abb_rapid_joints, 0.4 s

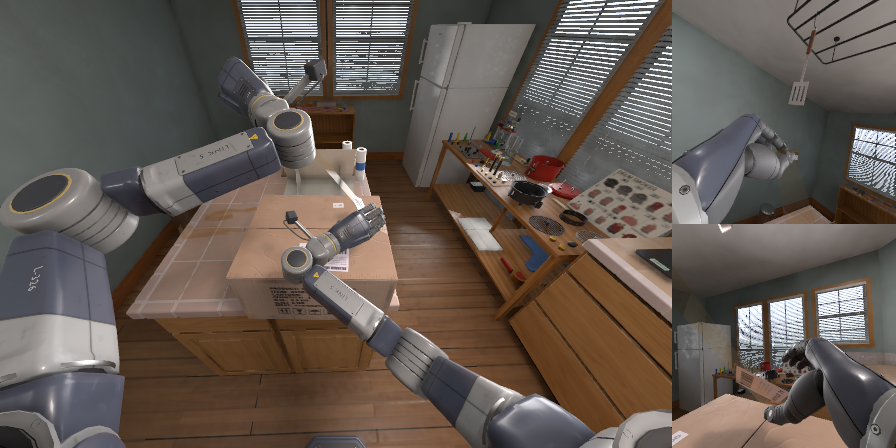R joints -21 43 -36 68 -72 -103 114, 604 -72 1271, 81 -38 -44, 0 -76 65, 73, tips 15 2 124, 21 89 125, 4 92 125, -12 92 121, -28 93 108. L joints 22 103 -80 82 -3 -96 125, 674 177 1581, 96 17 -21, -1 -75 -66, 0, tips 22 -45 122, 17 -53 124, 7 -45 63, -10 -43 55, -22 -42 51. Torso joints 803. Base. Head 0 41. Camera 121 -1 1672, 75 0 -66, 0 -100 0
T_ROB_R: MoveAbsJ [-20.7,42.6,-35.7,68.1,-71.9,-103.1,113.9], vmax, fine, tool0;
T_ROB_R: g_MoveTo 73.4;
T_ROB_R: Set_thumb [15.2,2.1,124.4];
T_ROB_R: Set_index [21.2,89.2,125.2];
T_ROB_R: Set_middle [3.8,91.9,125.4];
T_ROB_R: Set_ring [-12.4,92.0,121.5];
T_ROB_R: Set_little [-28.0,93.4,107.7];
T_ROB_L: MoveAbsJ [22.1,102.9,-80.5,82.3,-3.5,-96.5,125.4], vmax, fine, tool0;
T_ROB_L: g_MoveTo 0.0;
T_ROB_L: Set_thumb [21.6,-45.4,122.1];
T_ROB_L: Set_index [16.6,-53.1,124.3];
T_ROB_L: Set_middle [6.6,-45.2,62.9];
T_ROB_L: Set_ring [-10.1,-43.1,55.4];
T_ROB_L: Set_little [-21.9,-41.9,50.8];
Set_torso [803.3];
Set_base [0.0,0.0,0.0];
Set_head [0.1,41.3];

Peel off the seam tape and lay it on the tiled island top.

T_ROB_R: MoveAbsJ [-19.5,44.3,-34.3,61.8,-70.1,-98.9,118.6], vmax, fine, tool0;
T_ROB_R: g_MoveTo 57.8;
T_ROB_R: Set_thumb [15.2,9.6,124.4];
T_ROB_R: Set_index [21.2,79.9,125.1];
T_ROB_R: Set_middle [3.8,83.8,125.4];
T_ROB_R: Set_ring [-12.4,83.9,121.4];
T_ROB_R: Set_little [-27.8,85.2,109.3];
T_ROB_L: MoveAbsJ [22.6,103.0,-80.3,82.5,-3.7,-96.6,125.6], vmax, fine, tool0;
T_ROB_L: g_MoveTo 0.1;
T_ROB_L: Set_thumb [22.6,-86.4,91.1];
T_ROB_L: Set_index [28.6,-6.1,84.3];
T_ROB_L: Set_middle [6.6,-45.1,62.9];
T_ROB_L: Set_ring [-10.2,-43.0,55.0];
T_ROB_L: Set_little [-22.3,-41.9,51.0];
Set_head [0.0,41.3];
